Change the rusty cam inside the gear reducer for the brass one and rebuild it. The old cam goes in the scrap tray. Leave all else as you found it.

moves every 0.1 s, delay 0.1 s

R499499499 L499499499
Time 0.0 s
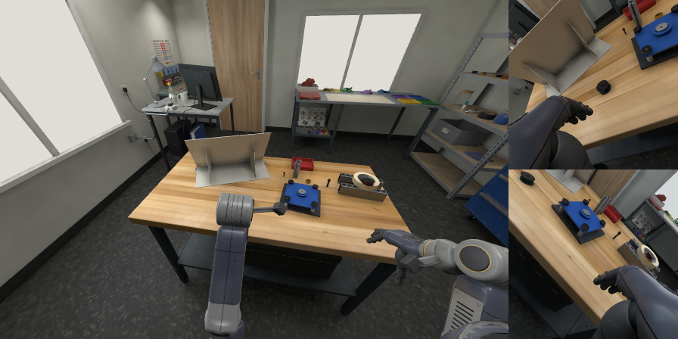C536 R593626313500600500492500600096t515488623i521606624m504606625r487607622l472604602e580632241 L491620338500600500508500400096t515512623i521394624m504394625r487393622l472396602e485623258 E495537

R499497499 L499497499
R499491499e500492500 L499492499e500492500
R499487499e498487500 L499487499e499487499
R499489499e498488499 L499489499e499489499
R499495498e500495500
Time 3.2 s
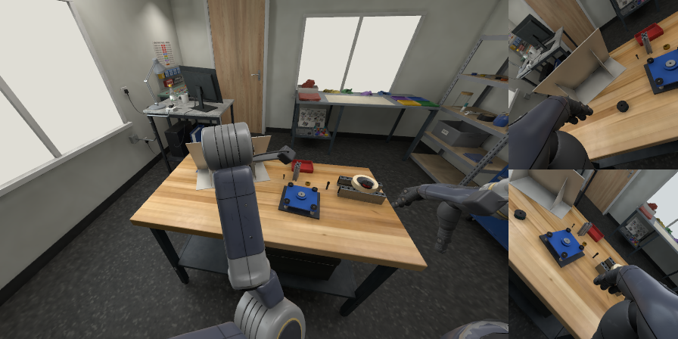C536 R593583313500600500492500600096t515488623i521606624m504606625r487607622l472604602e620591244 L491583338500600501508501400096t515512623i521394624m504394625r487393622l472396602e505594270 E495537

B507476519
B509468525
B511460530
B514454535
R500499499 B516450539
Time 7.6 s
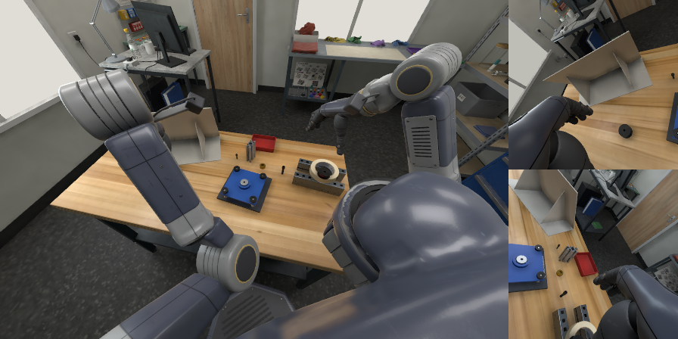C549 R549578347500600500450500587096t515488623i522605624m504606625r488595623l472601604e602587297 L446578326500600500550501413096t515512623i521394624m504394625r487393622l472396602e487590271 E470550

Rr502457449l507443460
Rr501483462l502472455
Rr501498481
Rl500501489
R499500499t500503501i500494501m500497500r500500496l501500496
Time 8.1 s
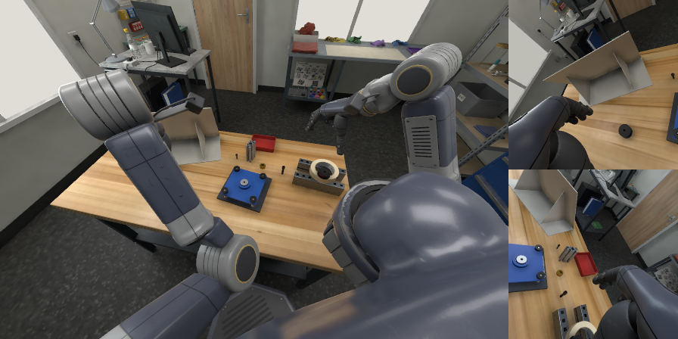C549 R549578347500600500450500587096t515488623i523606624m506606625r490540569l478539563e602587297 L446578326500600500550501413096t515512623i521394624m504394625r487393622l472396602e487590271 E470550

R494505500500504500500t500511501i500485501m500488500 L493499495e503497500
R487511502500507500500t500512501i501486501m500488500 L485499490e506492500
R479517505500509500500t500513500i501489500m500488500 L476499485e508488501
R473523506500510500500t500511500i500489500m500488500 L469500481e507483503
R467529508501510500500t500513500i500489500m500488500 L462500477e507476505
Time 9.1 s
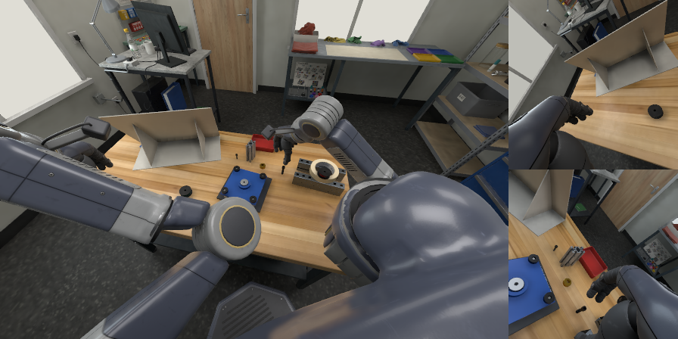C549 R520604356500600499477501597049t515514624i524577626m506578625r490540567l479539560e590595308 L413578308500600501550500413096t515512623i521394624m504394625r487393622l472396602e487570278 E470550

R466531509501510500500t500502500i500498500m500498500r500501499l500500499 L451499470e458479521
R472524507501509499500i500502500m500501500 L454499472e463471516
R484514503r500500501 L461499476499499500500e466473511
R495504500501502500500i500503500 L469499480e469484508
L482499487
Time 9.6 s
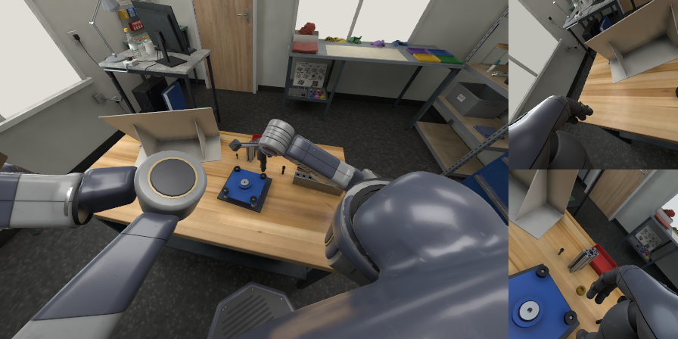C549 R507618360501600500491500600044t515517624i524576626m506577625r490540566l478539559e578600317 L389578293501600500550500414096t515512623i521394624m504394625r487393622l472396602e468555288 E470550

hold
hold
hold
hold
Re489515494
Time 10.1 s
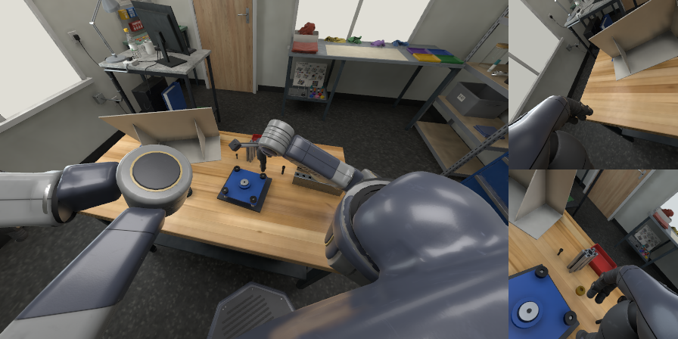C549 R506617360500600501491500600045t515517624i523577626m506577625r490540566l478539559e578600317 L386578292500600500550500414096t515512623i521394624m504394625r487393622l472396602e463553289 E470550

Re478530488
Re473533486
R499499499500500500500e472529486
Re472525486
Re472523486
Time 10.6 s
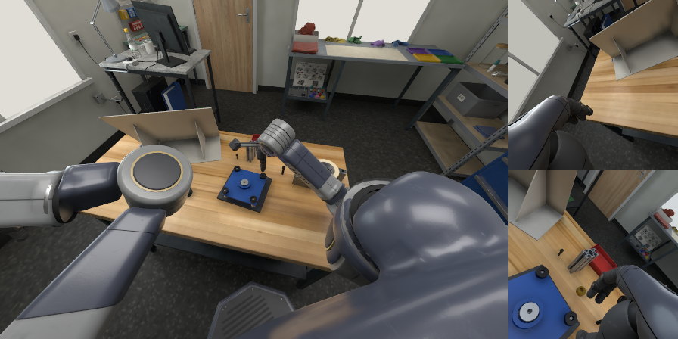C549 R506617360500600500491500600045t515517624i523577626m506577625r490540566l478539559e567613311 L386578292500600500550500414096t515512623i521394624m504394625r487393622l472396602e463553289 E470550

Re472520487
Re472517487
Re473514487
Re474512488
Re475510489
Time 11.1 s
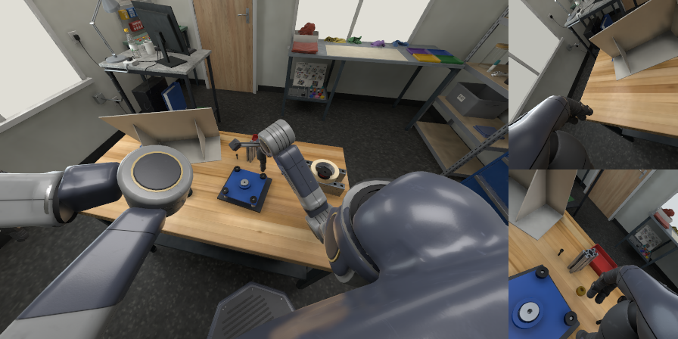C549 R506618360500600500491500600045t515517624i523577626m506577625r490540566l478539559e552623303 L386578292500600500550500414096t515512623i521394624m504394625r487393622l472396602e463553289 E470550

Re476508490
Re483505493
R500500499
hold
R501499499
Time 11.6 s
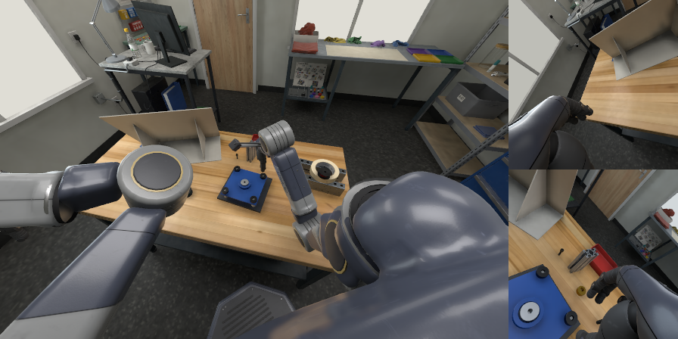C549 R506618360500600500491500600045t515517624i523577626m506577625r490540566l478539559e542627299 L386578292500600500550500414096t515512623i521394624m504394625r487393622l472396602e463553289 E470550

hold
R500499499500501500500
R500504500500516500500
R501510501500535500500
R501514502500539500500
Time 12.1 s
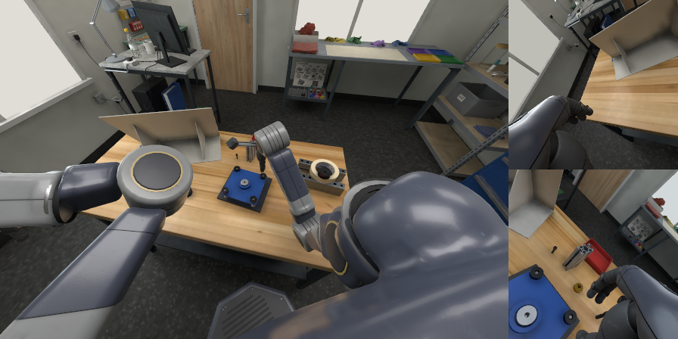C549 R507619360500600500509500600045t515517624i523577626m506577625r490540566l478539559e542627299 L386578292500600500550500414096t515512623i521394624m504394625r487393622l472396602e463553289 E470550

R501514503501534500500
R502514503501530500500e474502494
R503516504500532500500e459503485
R502521503499536500500e453499483
R502522504500538500500e453494487
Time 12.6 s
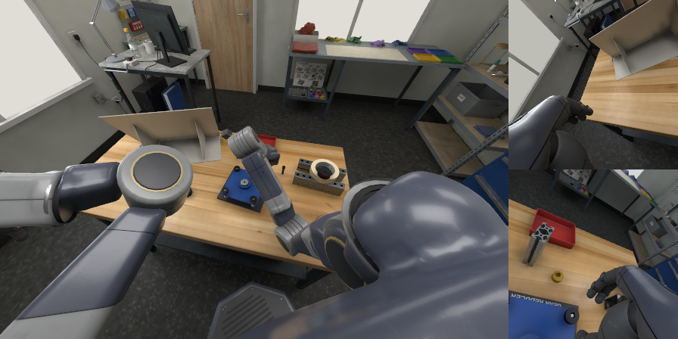C549 R508628363500600500568500573045t515517624i523577626m506577625r490540566l478539559e529627297 L386578292500600500550500414096t515512623i521394624m504394625r487393622l472396602e463553289 E470550

R502520503500539500500e453489491
R502517501500535499500e457485495
R501509499500520499500e474489498
R500502499
R501499499500501500500
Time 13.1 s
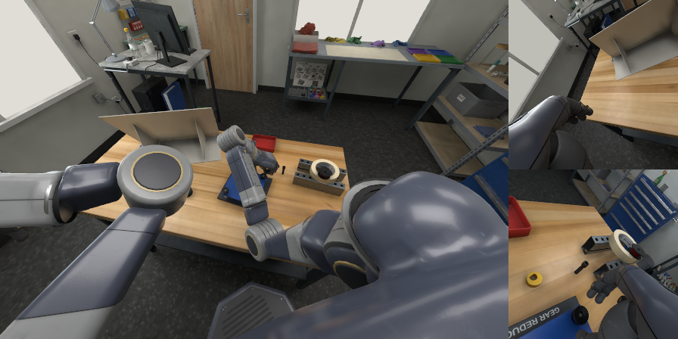C549 R509636364500600500596500527045t515517624i523577626m506577625r490540566l478539559e508622292 L386578292500600500550500414096t515512623i521394624m504394625r487393622l472396602e464553289 E470550

hold
R501500500t500506500i500495500m500496500 L500500499
R501503501
R501507502t500506500i500495500m500496500e497500496
R501513501501500500500t500505500i500495500m500496500e495500492
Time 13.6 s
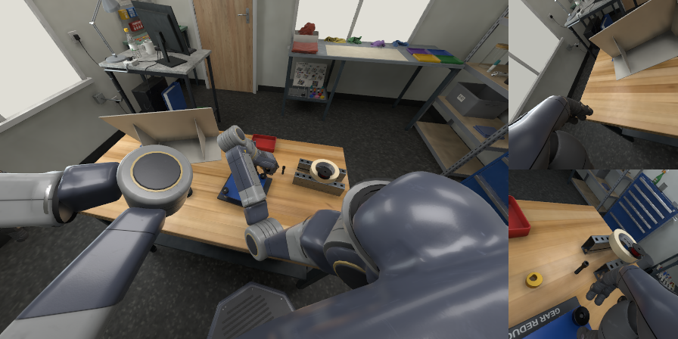C549 R509638364500600499596500526036t515522624i523572626m506574625r490540566l478539559e507622292 L386579292500600500550500414096t515512623i521394624m504394625r487393622l472396602e463553289 E470550

R501514500t500504500i500495500m500496500e496501491
R501509499t500504500i500495500m500496500e498501495
Rt500501500i500494500m500496500
Rt500499500i500495500m500496500
Ri500494500m500496500
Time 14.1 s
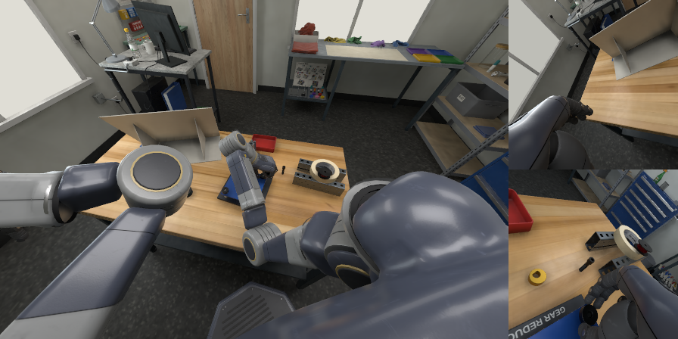C549 R509642365500600500596500526026t515526625i524565626m506568625r490540566l478539559e506622289 L386579292500600500550500414096t515512623i521394624m504394625r487393622l472396602e463553289 E470550

Ri500499500m500496501
Rm500496500
Rm500495500
Rt500503499i500497499m500499499
R500499499500496500500t500509498i499494498m500497498r500500499l501500499
R499499499500483500500t501513497i499492498m500494497r500500497l501500497
R499499499500468500500t501513497
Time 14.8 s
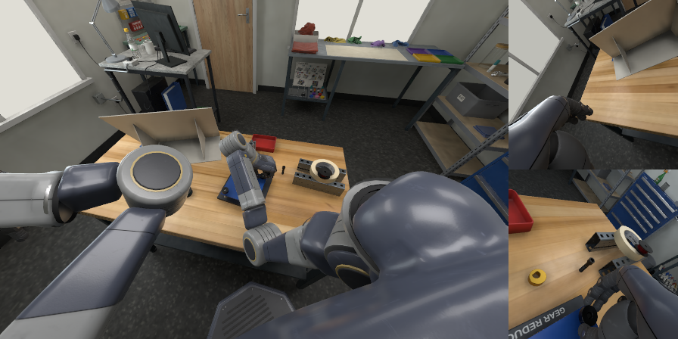C549 R509642365500600500596500528022t515525624i524562625m506563625r490540566l479539559e506623288 L386578292500600500550500414096t515512623i521394624m504394625r487393622l472396602e463553289 E470550

R500499499500455501500r500500497
R500500499500448501500r500500497l501501498
R500500499500445500500t500512497i499493498m500493498l501501498
R500500499500444500500t500514496i499492497m500493497r500500497l500500498
R500500499500445500500t500516496i498491497m500492497l500500498
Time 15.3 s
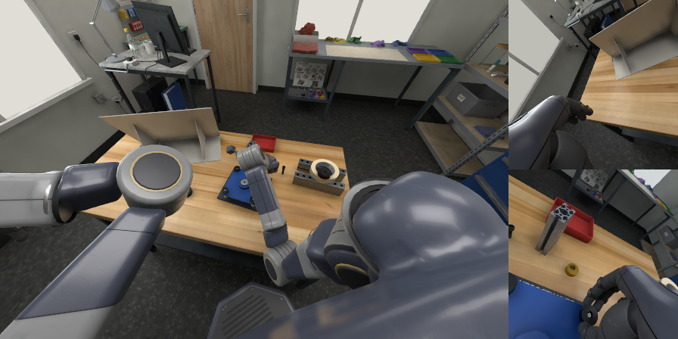C549 R509642365500600499543501590021t516527624i524562626m506563625r490540561l479540555e522631278 L386578292500600500550500414096t515512623i521394624m504394625r487393622l472396602e463553289 E470550

R500500499500445500500r500501497l500500498
R500500499500446501500l500501498
R500500499500447501500t500517495r500501498
R500500499500446501500
R500500499500445501500r500501499l500501499
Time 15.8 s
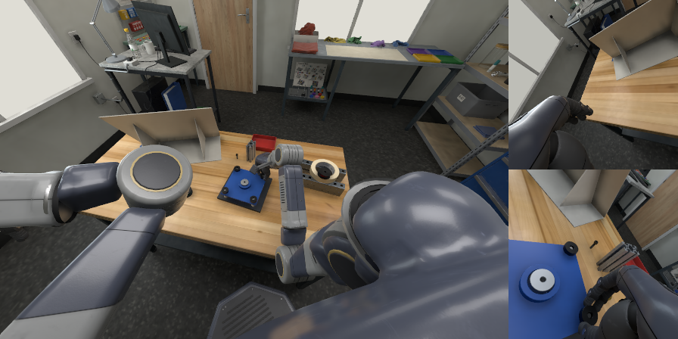C549 R508642365501600499445501583020t516527624i524561625m506562625r490541558l478541552e527632280 L386578292500600500550500414096t515512623i521394624m504394625r487393622l472396602e463553289 E470550

R500500499500444501500
R501499499500446500500e496482545
R501499500500459500500r499501499
R500499500500472500500e508490524
R500499500500478500500e525494518
